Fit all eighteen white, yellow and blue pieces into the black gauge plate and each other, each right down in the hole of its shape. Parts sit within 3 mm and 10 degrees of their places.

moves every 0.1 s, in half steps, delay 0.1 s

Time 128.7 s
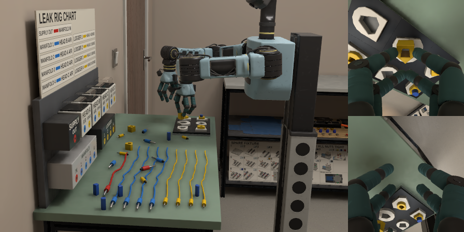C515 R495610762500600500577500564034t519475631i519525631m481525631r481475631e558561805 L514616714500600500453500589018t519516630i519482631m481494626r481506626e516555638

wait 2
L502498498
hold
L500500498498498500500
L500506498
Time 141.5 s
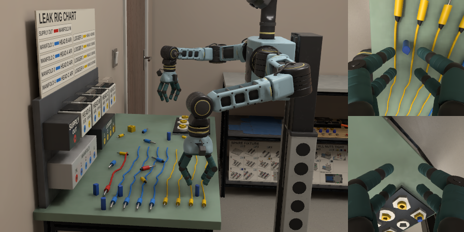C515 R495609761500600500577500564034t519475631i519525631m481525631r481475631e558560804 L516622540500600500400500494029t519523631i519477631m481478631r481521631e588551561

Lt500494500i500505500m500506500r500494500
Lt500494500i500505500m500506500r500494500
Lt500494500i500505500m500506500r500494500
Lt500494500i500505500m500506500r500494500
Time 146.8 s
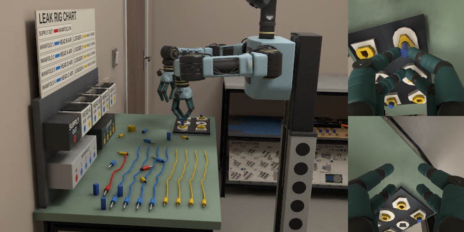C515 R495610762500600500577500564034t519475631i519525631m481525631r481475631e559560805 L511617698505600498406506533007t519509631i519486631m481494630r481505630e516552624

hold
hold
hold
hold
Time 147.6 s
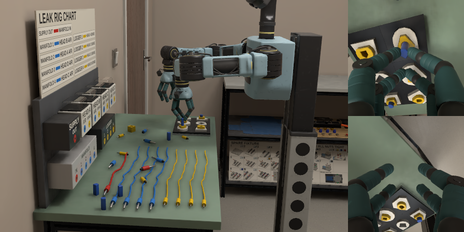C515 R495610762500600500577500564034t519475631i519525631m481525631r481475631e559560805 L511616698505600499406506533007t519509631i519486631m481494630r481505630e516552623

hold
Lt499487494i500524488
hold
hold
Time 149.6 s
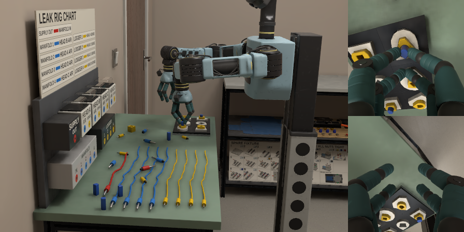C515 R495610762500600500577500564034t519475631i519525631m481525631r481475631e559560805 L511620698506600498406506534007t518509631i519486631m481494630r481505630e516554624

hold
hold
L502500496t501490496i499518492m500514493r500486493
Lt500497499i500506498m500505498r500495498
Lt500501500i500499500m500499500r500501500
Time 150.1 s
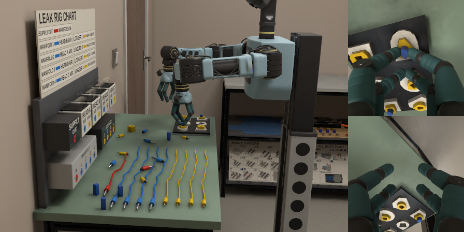C515 R495610762500600500577500564034t519475631i519525631m481525631r481475631e559560805 L511621698506600498406506534007t518509631i519486631m481494630r481505630e516554624

L500496496t500503500i500497500m500497500r500503500
L493480491t500505500i500495500m500495500r500505500
L481462484502498500500t500517499i500484499m500483500r500518500
L453450464502492502500t500517499m500481500r500520500
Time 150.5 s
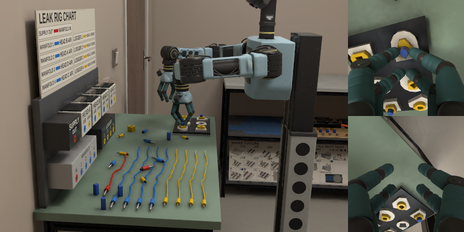C515 R495610762500600500577500564034t519475631i519525631m481525631r481475631e559560805 L511620698505600498406506534014t518512631i519483632m481491630r481508631e516554623

L426452444501484506500t500512500i500492499m500485500r500516500
L409458432501480508500i500499500m500492500
L409468430501480508500r500504500
L425478442501484506500i500501500
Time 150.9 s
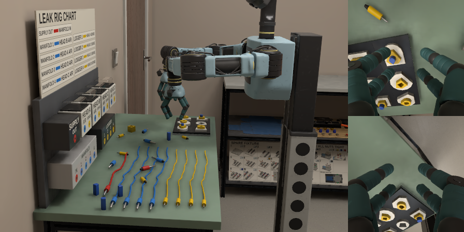C515 R495610762500600500577500564034t519475631i519525631m481525631r481475631e559560805 L500613690503600500404503527042t518528631i519470631m481473631r481527631e517550616

L443486455
L466492473
L485496487500498502500
hold
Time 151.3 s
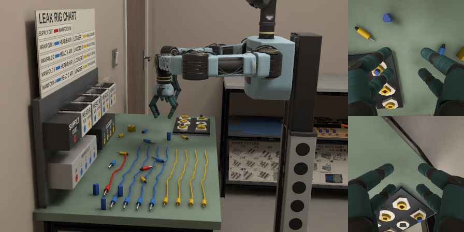C515 R495610761500600500577500564034t519475631i519525631m481525631r481475631e559560805 L489610682501600501402501520041t518529631i519471631m481472631r481528631e518549611

hold
hold
B500500499
B500504492
B501511480
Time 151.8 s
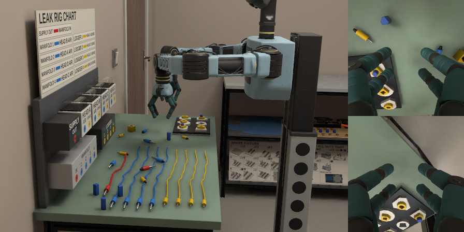C515 R495610762500600500577500564034t519475631i519525631m481525631r481475631e559560805 L488610682500600501402500520041t518529631i519471631m481472631r481528631e518549611

B503519466
B504526453
B504532442
B505536435
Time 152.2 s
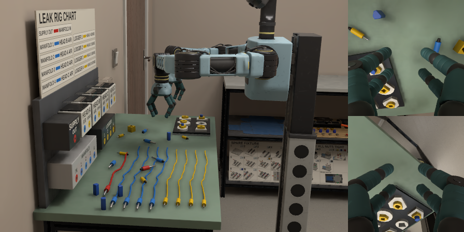C515 R501610765500600500583500556034t519475631i519525631m481525631r481475631e568560801 L487610686500600500404500529041t518529631i519471631m481472631r481528631e509549612

B506539430
B506540428
B506538429
B506536434
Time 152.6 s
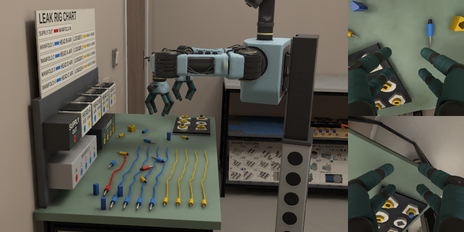C515 R516610769500600500593500537034t519475631i519525631m481525631r481475631e589560790 L485610695500600500413500549041t518529631i519471631m481472631r481528631e491549618

B505532442
B503526452
B502519464
B501512477
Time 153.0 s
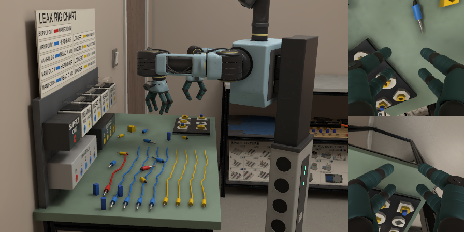C515 R528610770500600500598500520034t519475631i519525631m481525631r481475631e604560778 L484610702501600500423500563041t518529631i519471631m481472631r481528631e477549626

hold
hold
B500500500
E509500
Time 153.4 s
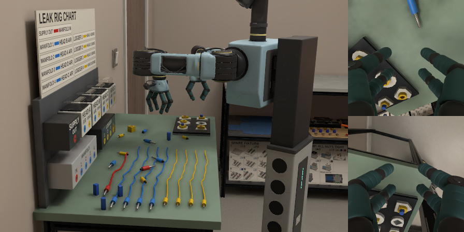C515 R531610770500600500599500516034t519475631i519525631m481525631r481475631e607560775 L485610704500600500425500567041t518529631i519471631m481472631r481528631e474549628

E531500
E553500
E560500
E545500
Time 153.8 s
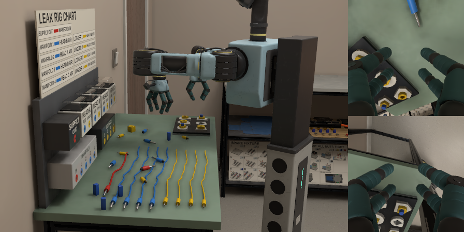C515 R531610770500600500599500516034t519475631i519525631m481525631r481475631e608560775 L485610704500600500425500567041t518529631i519471631m481472631r481528631e474549628

hold
hold
hold
hold
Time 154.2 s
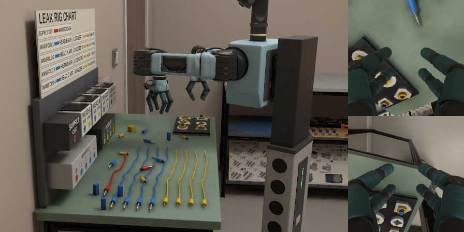C515 R531610770500600500599500516034t519475631i519525631m481525631r481475631e607560775 L485610705500600500425500567041t518529631i519471631m481472631r481528631e474549628

hold
hold
L496498466500492500500t500495500i500505500m500504500r500495500
L489500433500482500500t500496499i500505499m500505499r500495499
L481500388500464500500t500496500i500504500m500504500r500496500
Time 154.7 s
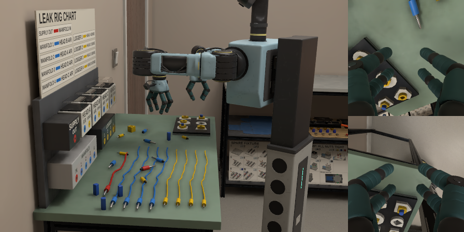C515 R531610770500600500599500516034t519475631i519525631m481525631r481475631e607560775 L484610702500600500424500565037t518526631i519473631m481474631r481526631e474549627

L475500356500448500500t500495499i500507499m500507499r500493499
L471502335500438500500t500500501i500500501m500499500r500500501
L471504326498432498500t500501500i500499500m500499500
L471504324498430498500m500498501r500502501
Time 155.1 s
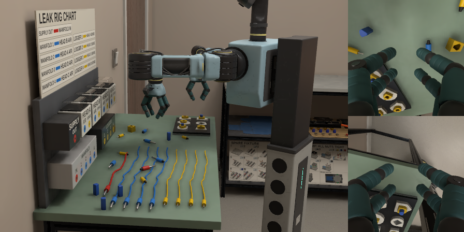C515 R531610770500600500599500516034t519475631i519525631m481525631r481475631e608560775 L480610679500600502409499541030t518523631i519478631m481477630r481522631e472549606

L471504324498428498500i500499500r500501500
L471506324498428498500
L471506324498428498500t500499500
L471506324496428499500
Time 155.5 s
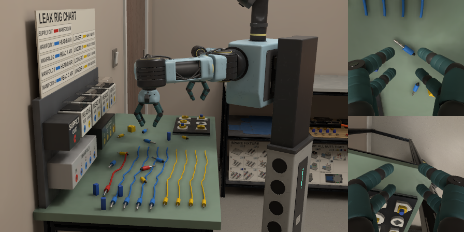C515 R531610770500600500599500516034t519475631i519525631m481525631r481475631e607560775 L475611650500600502400500501032t518524631i519476631m481476631r481524631e481549577

L471508324496428499500
L471508324496430499500e630498394
Re500504500 L471508324498430500500e632502414
L471506324498430500500e630502433
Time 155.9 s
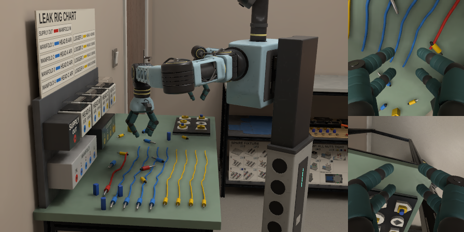C515 R531610770500600500599500516034t519475631i519525631m481525631r481475631e607560775 L470612621500600501408501461031t518523631i519476631m481476631r481524631e501549555

L471506324498428500500e621502449
L473508324498428498500e605500464
L473508324496428499500e589500475
L472506322496428499500e570500485
